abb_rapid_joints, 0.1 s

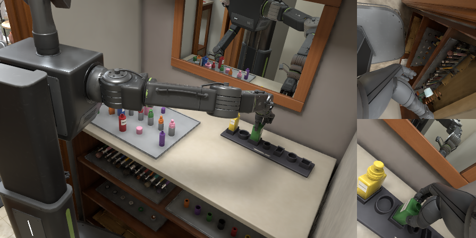R joints 94 79 -118 65 100 -31 4, 502 -637 917, 1 0 -100, 94 -33 1, 31, tips 13 16 105, 20 59 106, 5 60 105, -8 36 47, -18 35 43. L joints -54 7 2 97 106 -49 56, 146 114 714, 64 -73 22, -5 25 97, 81, tips 13 10 103, 18 -89 104, 3 -90 105, -11 -90 102, -24 -88 86. Torso joints 743. Base. Camera -605 -594 1621, 80 23 -56, 32 -94 8
T_ROB_R: MoveAbsJ [94.1,79.4,-118.4,64.6,99.6,-31.1,3.6], vmax, fine, tool0;
T_ROB_R: g_MoveTo 31.4;
T_ROB_R: Set_thumb [13.2,15.6,104.7];
T_ROB_R: Set_index [20.0,59.4,105.9];
T_ROB_R: Set_middle [4.8,59.7,105.2];
T_ROB_R: Set_ring [-8.5,36.3,47.1];
T_ROB_R: Set_little [-18.2,34.8,42.9];
T_ROB_L: MoveAbsJ [-54.4,7.1,2.3,97.4,106.5,-49.4,55.7], vmax, fine, tool0;
T_ROB_L: g_MoveTo 80.6;
T_ROB_L: Set_thumb [12.7,10.3,103.3];
T_ROB_L: Set_index [17.7,-89.0,104.3];
T_ROB_L: Set_middle [3.3,-89.5,105.3];
T_ROB_L: Set_ring [-10.5,-90.1,102.1];
T_ROB_L: Set_little [-23.6,-87.9,85.7];
Set_torso [743.2];
Set_base [0.0,0.0,0.0];

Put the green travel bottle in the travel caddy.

T_ROB_R: MoveAbsJ [92.7,78.8,-118.5,63.9,100.7,-29.8,3.0], vmax, fine, tool0;
T_ROB_R: g_MoveTo 16.8;
T_ROB_R: Set_thumb [13.6,29.8,101.6];
T_ROB_R: Set_index [19.2,51.8,103.6];
T_ROB_R: Set_middle [5.0,53.7,103.5];
T_ROB_R: Set_ring [-8.7,35.7,46.7];
T_ROB_R: Set_little [-17.7,34.0,43.7];
Set_base [0.1,0.1,0.0];
